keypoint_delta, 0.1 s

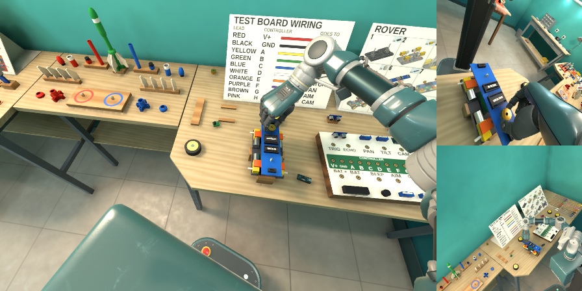R 167 472 361, 0 100 0, -89 0 -46, 11, tips 15 29 125, 15 67 126, 6 43 74, -10 40 66, -22 39 59. Base. Head 28 58. Camera 1350, 0 85 52, 100 0 0

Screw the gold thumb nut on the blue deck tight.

R500500500491500495510500505t501507498i502490498m500500499r500501499l501500499 B500500500
